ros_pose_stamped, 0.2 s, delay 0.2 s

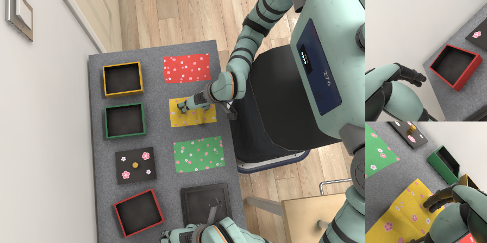R 362 -55 14, 0 0 -100, 99 -13 0, 62, tips 13 3 105, 18 77 105, 3 79 105. L 484 290 134, -1 0 -100, -100 0 1, 81, tips 13 10 103, 18 -89 104, 3 -90 105. Base. Camera 440 169 918, -3 -21 -98, -97 23 -2
right_pose: {position: {x: 0.3615, y: -0.0550, z: 0.0140}, orientation: {x: 0.751, y: 0.660, z: 0.000, w: 0.002}}
right_gripper: {position: 0.0621}
right_thumb: {thumb_x: 0.0128, thumb_y: 0.0030, thumb_z: 0.1048}
right_index: {index_x: 0.0179, index_y: 0.0768, index_z: 0.1052}
right_middle: {middle_x: 0.0034, middle_y: 0.0786, middle_z: 0.1049}
left_pose: {position: {x: 0.4836, y: 0.2898, z: 0.1338}, orientation: {x: 0.707, y: -0.707, z: -0.002, w: 0.002}}
left_gripper: {position: 0.0806}
left_thumb: {thumb_x: 0.0127, thumb_y: 0.0103, thumb_z: 0.1033}
left_index: {index_x: 0.0178, index_y: -0.0890, index_z: 0.1043}
left_middle: {middle_x: 0.0034, middle_y: -0.0895, middle_z: 0.1052}
base: {forward: 0.0000, left: 0.0000, turn_left: 0.000}

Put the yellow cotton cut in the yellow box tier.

right_pose: {position: {x: 0.3631, y: -0.0554, z: 0.0174}, orientation: {x: 0.751, y: 0.660, z: 0.000, w: -0.004}}
right_gripper: {position: 0.0543}
right_thumb: {thumb_x: 0.0128, thumb_y: 0.0060, thumb_z: 0.1039}
right_index: {index_x: 0.0179, index_y: 0.0713, index_z: 0.1051}
right_middle: {middle_x: 0.0034, middle_y: 0.0730, middle_z: 0.1049}
left_pose: {position: {x: 0.4833, y: 0.2898, z: 0.1338}, orientation: {x: 0.707, y: -0.707, z: -0.002, w: 0.002}}
base: {forward: 0.0000, left: 0.0001, turn_left: 0.000}
